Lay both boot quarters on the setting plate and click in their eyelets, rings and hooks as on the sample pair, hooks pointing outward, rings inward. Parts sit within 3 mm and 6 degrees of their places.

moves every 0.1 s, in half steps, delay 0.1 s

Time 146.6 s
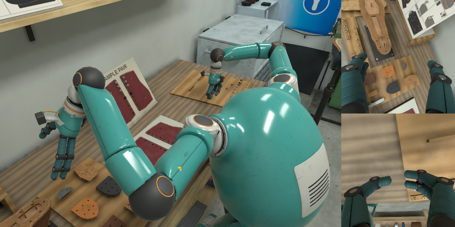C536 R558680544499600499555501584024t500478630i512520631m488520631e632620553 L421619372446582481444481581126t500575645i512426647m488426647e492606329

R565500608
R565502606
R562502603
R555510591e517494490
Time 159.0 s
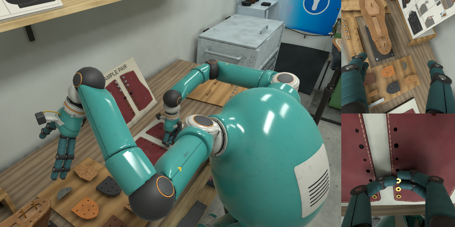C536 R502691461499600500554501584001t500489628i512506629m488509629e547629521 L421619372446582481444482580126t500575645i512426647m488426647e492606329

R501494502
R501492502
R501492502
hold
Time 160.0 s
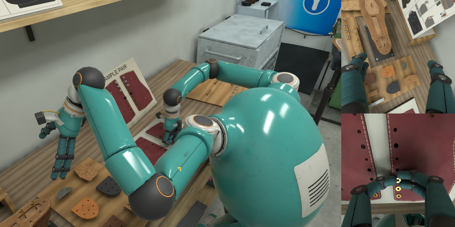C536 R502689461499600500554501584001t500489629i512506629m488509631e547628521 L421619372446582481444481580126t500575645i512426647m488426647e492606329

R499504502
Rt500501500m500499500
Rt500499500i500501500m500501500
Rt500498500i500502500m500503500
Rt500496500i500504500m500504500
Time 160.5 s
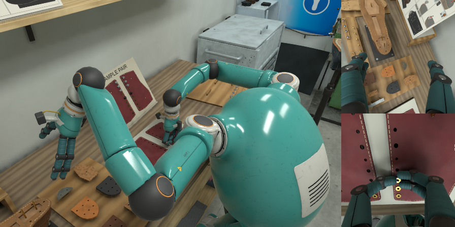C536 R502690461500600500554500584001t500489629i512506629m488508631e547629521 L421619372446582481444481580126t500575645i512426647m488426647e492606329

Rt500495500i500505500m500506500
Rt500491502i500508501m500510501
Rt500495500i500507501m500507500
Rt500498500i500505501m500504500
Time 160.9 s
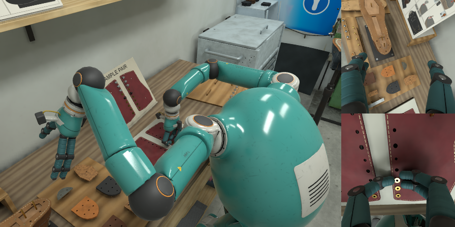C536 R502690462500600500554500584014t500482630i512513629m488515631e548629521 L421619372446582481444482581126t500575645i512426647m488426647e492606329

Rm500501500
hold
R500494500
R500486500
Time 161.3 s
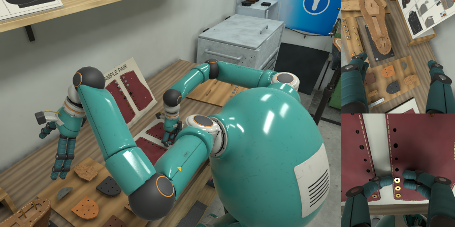C536 R502690461500600500554500584018t500482629i512516630m488517631e548628521 L421619372446582481444482580126t500575645i512426647m488426647e492606329

R500472500
R502462501t500497500i500504500m500503500
R509462513
R519468528
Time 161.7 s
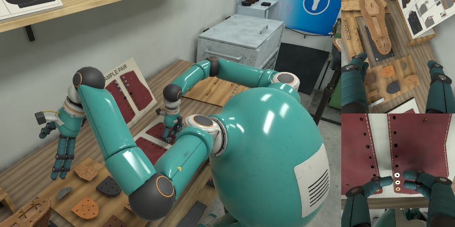C536 R502683462499600500554501584020t500480629i512518630m488518631e548626521 L421619372446582481444481580126t500575645i512426647m488426647e492606329

R536480554
R549490576
R560498594
R567500600
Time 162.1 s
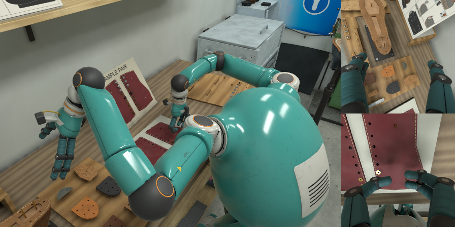C536 R511679475499600500554501584024t500479629i512520630m488520631e556623531 L421619372446582481444481581126t500575645i512426647m488426647e492606329

R570500605
R572500606
R570500605
R570500605
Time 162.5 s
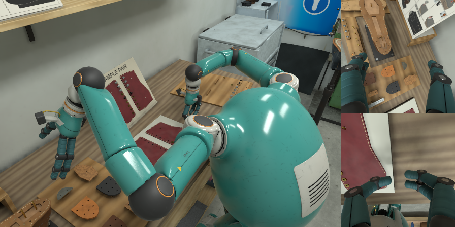C536 R528680501499600500554501584024t500479629i512520630m488520631e585624550 L421619372446582481444481581126t500575645i512426647m488426647e492606329

R570500605e619490534
R568500603e620488524
R568500603e615488512
R568500605
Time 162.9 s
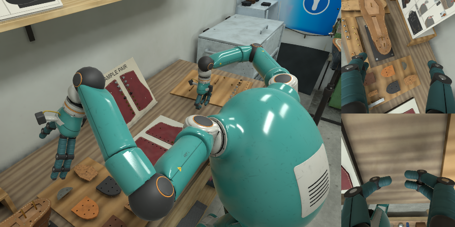C536 R543679524499600499554501584024t500479629i512520630m488520631e611622555 L421619372446582481444481581126t500575645i512426647m488426647e492607329

R568500603
R568500603
R568500603
R568500603
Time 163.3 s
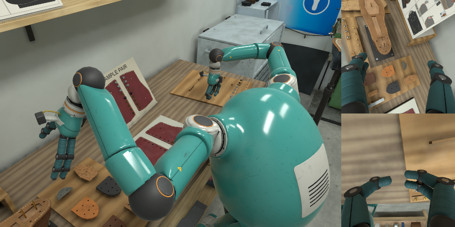C536 R557680543499600499554501584024t500479629i512520630m488520631e628620554 L421619372446582481444481581126t500575645i512426647m488426647e492607329

R569500601
R571502601e554482478
R570500605
R569500607
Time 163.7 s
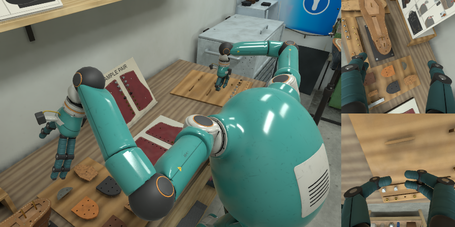C536 R574679568499600499554501584024t500479629i512520630m488520631e645617548 L421619372446582481444481580126t500575645i512426647m488426647e492606329

R569502609
R566502604
R558510589502502499500
R547520570
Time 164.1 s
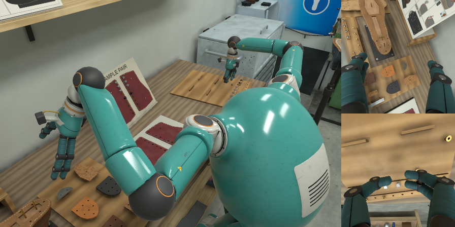C536 R588681590500600499555501584024t500479629i512520630m488520631e648618547 L421619372446582481444481581126t500575645i512426647m488426647e492606329

R532528549
R520530531
R509526513
R501520502500500500500
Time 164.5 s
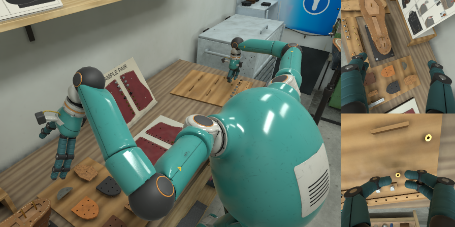C536 R593686598500600500555500583024t500479629i512520630m488520631e648620548 L421619372446582481444481580126t500575645i512426647m488426647e492606329

R499514498
R501508498
R500504500
R500502500
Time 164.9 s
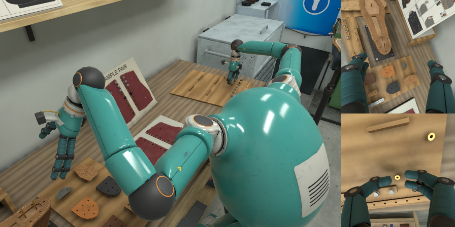C536 R593689598500600499555501584024t500479629i512520630m488520631e648621548 L421619372446582481444481580126t500575645i512426647m488426647e492606329

hold
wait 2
R501506498t500502500m500499500
R499512498t500504499i500498500m500498499
R499514498t500504500i500497500m500497500
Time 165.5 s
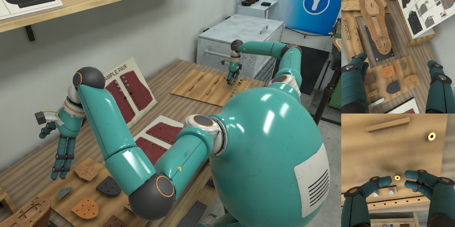C536 R593690597500600500555500584023t500480629i512520630m488520631e648621548 L421619372446582481444482581126t500575645i512426647m488426647e492606329

R501512498t500501500i500499500m500499500
R500510500t500502499i500499499m500498499
Rt500501500i500497500m500497500
R500502500t500499500i500499500m500499500
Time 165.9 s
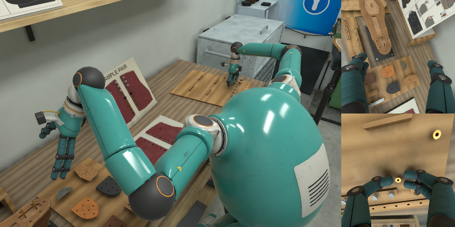C536 R593692597500600500555500584018t500482629i512518630m488518630e648622548 L421619372446582481444482581126t500575645i512426647m488426647e492606329

Rt500501500i500498500m500498500
Rt500499500i500500501m500500501
Rt500502500i500499500m500498500
Rt500500501m500499500
Rt500502499i500498499m500498499
Rt500500501i500499500m500501500
Rm500501500
Rt500503501i500497501m500496501
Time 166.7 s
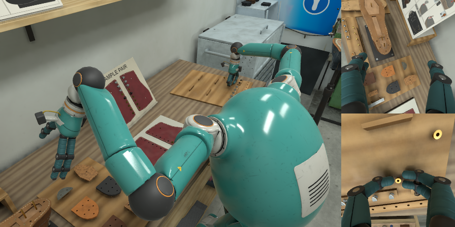C536 R593692597500600500555500584014t500484629i512515630m488515630e648622548 L421619372446582481444482580126t500575645i512426647m488426647e492606329

Rt500505500i500496500
Ri500495500m500495500
Rt500504500i500495500m500494500
Rt500503500i500495501m500494500
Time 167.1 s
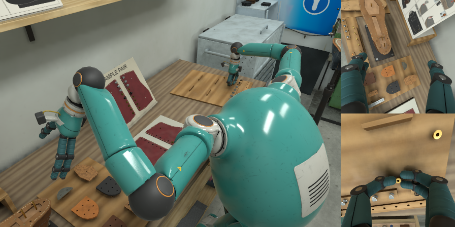C536 R593692597500600500555500584006t500488630i512511630m488511631e648622548 L421619372446582481444482580126t500575645i512426647m488426647e492606329

Rt500499500i500495500m500499500
Ri500495500m500500499
R498500499t500502498i500500499m500497498
R498496499i500501499
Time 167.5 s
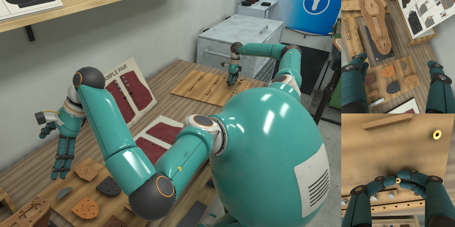C536 R593692597500600500555500584003t500488630i512506631m488510631e648622548 L421619372446582481444482580126t500575645i512426647m488426647e492606329

R500490500i500501499
R500486500m500497499
R500486500
R500488500
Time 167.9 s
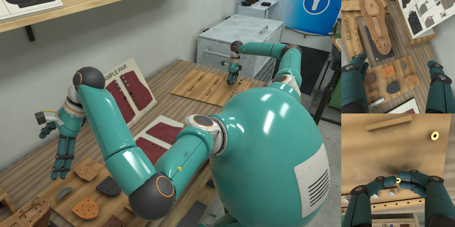C536 R593690597500600500555500584002t500488629i512507630m488509631e648621548 L421619372446582481444481580126t500575645i512426647m488426647e492606329

R500492500
hold
R501498502
hold
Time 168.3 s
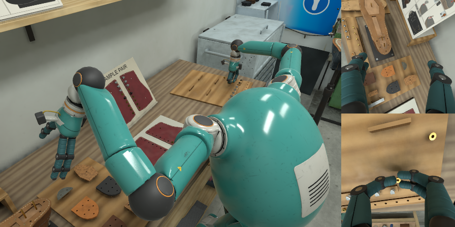C536 R593688597500600500555500584002t500488630i512507630m488509631e648621548 L421619372446582481444482580126t500575645i512426647m488426647e492606329

R500500500
hold
R500496500
R500482500
R499466498e501482496 Le500502500
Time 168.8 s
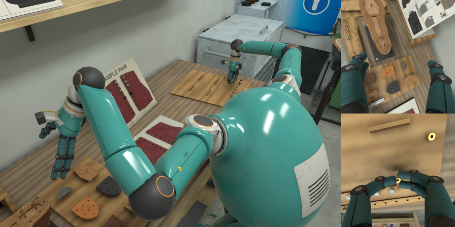C536 R593687597500600499555501584002t500488630i512507630m488509631e648621548 L421619372446582481444482580126t500575645i512426647m488426647e492606329

R491462487
R481470472
R465482448
R449492425
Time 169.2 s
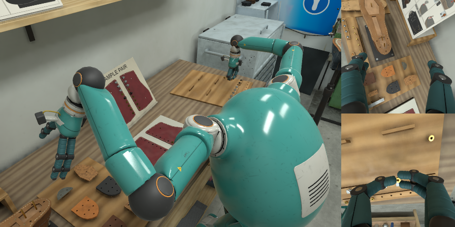C536 R590680593500600500555500583002t500488630i512507630m488509631e648617547 L421619372446582481444481580126t500575645i512426647m488426647e492606329

R437496407
R433498400
R430498395
R431498393e464504517
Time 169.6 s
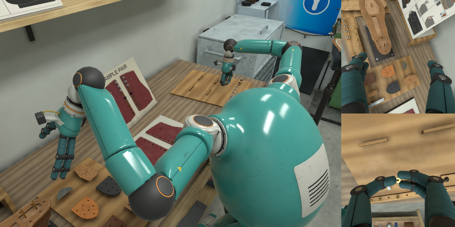C536 R576680573500600500555500583002t500488630i512507630m488509631e647617548 L421619372446582481444482580126t500575645i512426647m488426647e492606329

R432500395e455500518
R430502395e440508520
R428502394e431516522
R430498397e422514519
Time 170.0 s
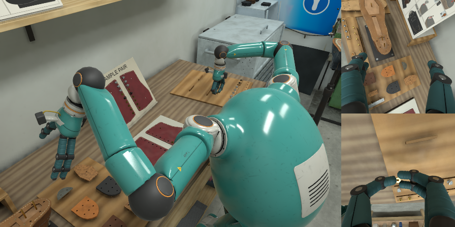C536 R559680547500600500555500584002t500488630i512507630m488509631e633619553 L421619372446582481444482581126t500575645i512426647m488426647e492607329

R432500397
R430500397
R432502397
R430500395e387510497
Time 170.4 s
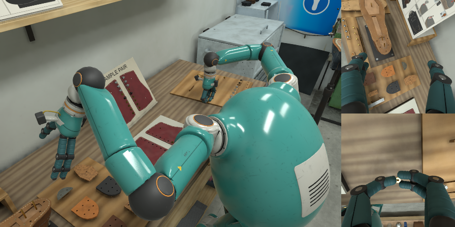C536 R544679524500600500555500584002t500488630i512507630m488509631e612623555 L421619372446582481444482580126t500575645i512426647m488426647e492606329

R430502395e380502484
R430500397
R430498397
R430502395
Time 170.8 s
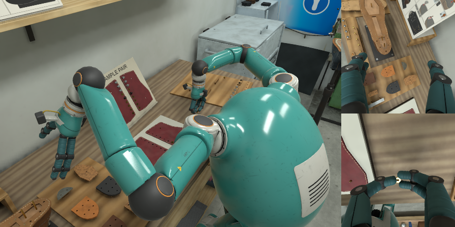C536 R528680501500600500555500584002t500488629i512507630m488509631e585623550 L421619372446582481444482580126t500575645i512426647m488426647e492606329

R430500395
R430500395
R430500397
R430500395
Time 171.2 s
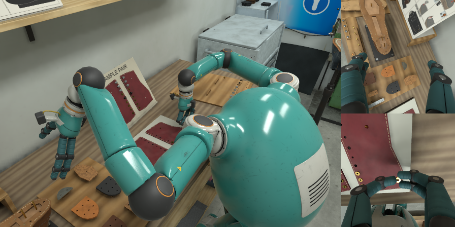C536 R513680479500600500555500584002t500488629i512507630m488509631e561624536 L421619372446582481444482580126t500575645i512426647m488426647e492606329

R432500395
R434502396
R443508409
R452514428
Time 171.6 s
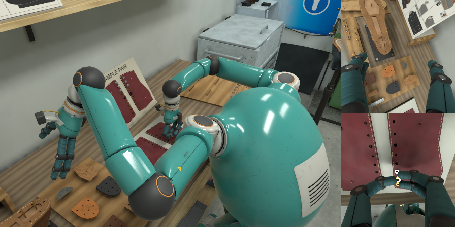C536 R500680459501600500555500584002t500488629i512507630m488508631e548624521 L421619372446582481444482580126t500575645i512426647m488426647e492606329

R466522451
R480528469
R491526487
R498520499
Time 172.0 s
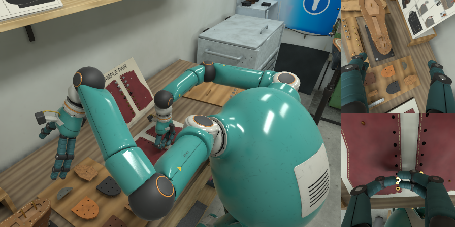C536 R494685449500600500555500584002t500488629i512507630m488508631e540626508 L421619372446582481444482581126t500575645i512426647m488426647e492606329

R500514500
R500508500
hold
hold
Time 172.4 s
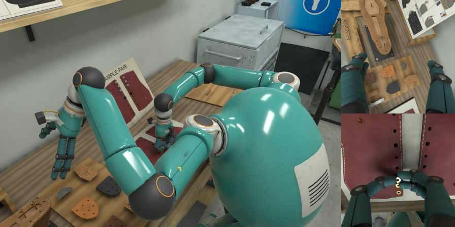C536 R494688449500600500555500584002t500488629i512507630m488508631e540628508 L421619372446582481444482581126t500575645i512426647m488426647e492606329

hold
R500502500t500503499i500499500m500497499
R501506498m500497498
R501506498t500503498
R501504498t500502499i500499500m500498499
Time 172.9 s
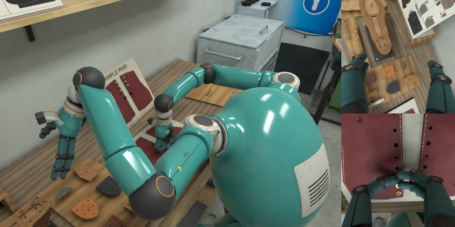C536 R494689449500600500555501584000t500491629i512506630m488506630e540628508 L421619372446582481444481580126t500575645i512426647m488426647e492606329

R500504500
R500504500
Rt500500501m500500501
R500502500
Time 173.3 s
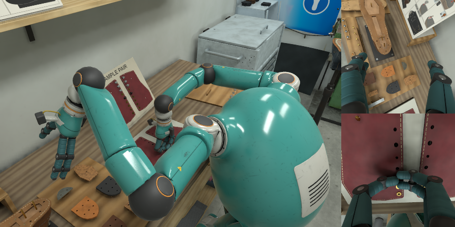C536 R494689449500600500555501584000t500492628i512505630m488505629e540628508 L421619372446582481444482580126t500575645i512426647m488426647e492606329

hold
Rm500499500
hold
hold
R500502500t500501500i500499500
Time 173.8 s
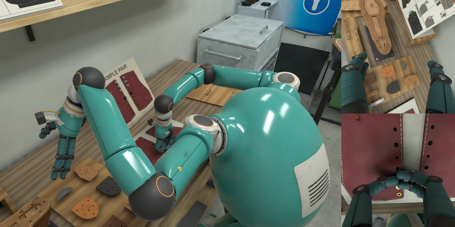C536 R494689449500600500555501584000t500492629i512505630m488504630e540629508 L421619372446582481444482580126t500575645i512426647m488426647e492606329

R500506500
Rt500499500i500502500m500502500
Rt500495501i500506501m500507501
Rt500492501i500509501m500510501
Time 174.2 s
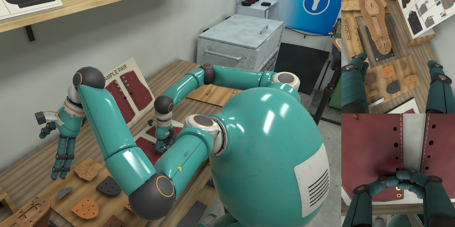C536 R494690449500600500555500584000t500492629i512505629m488505630e540629508 L421619372446582481444482580126t500575645i512426647m488426647e492606329

Ri500509501m500509501
Ri500507501m500507501
Ri500506501m500505501
hold
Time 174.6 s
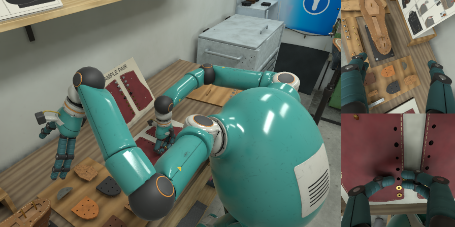C536 R494690449500600500555500584013t500485630i512515631m488515631e540629508 L421619372446582481444482580126t500575645i512426647m488426647e492606329

R500500500i500501500
R500498500i500498500m500499500
R500496500t500505500i500496500m500496500
Ri500495500m500495500
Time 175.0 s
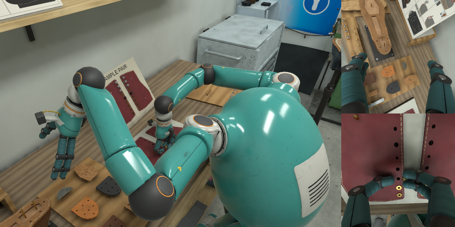C536 R494690449500600500555500584014t500484630i512516631m488516631e540629508 L421619372446582481444482580126t500575645i512426647m488426647e492606329

Ri500495500m500495500
Rt500503500i500495500m500495500
Rt500503500i500495500m500495500
Rt500503500i500495500m500495500
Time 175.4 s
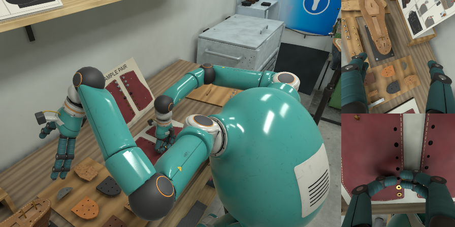C536 R494690449500600500555500584003t500490630i512510631m488510631e540629508 L421619372446582481444482580126t500575645i512426647m488426647e492606329

Rt500504500i500495500m500495500
Rt500500499i500499499m500499499
Rt500502498i500498498m500498498
R500504500t500503498i500497498m500497498
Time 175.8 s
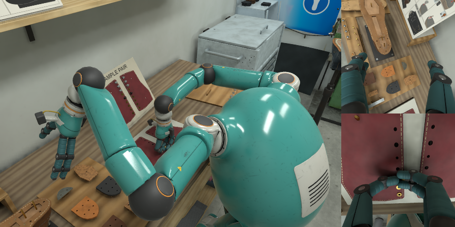C536 R494690449500600500555500584000t500493629i512506630m488506631e540629508 L421619372446582481444482580126t500575645i512426647m488426647e492606329

R500508500i500497499
R500510500
R500510500
R500510500
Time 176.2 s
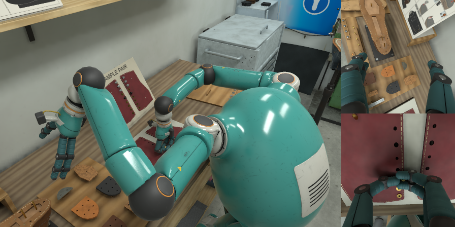C536 R494691449500600500555501584000t500495628i512504629m488504629e540629508 L421619372446582481444481580126t500575645i512426647m488426647e492606329

R500510500
Rt500501500
hold
R500504500
R500498500
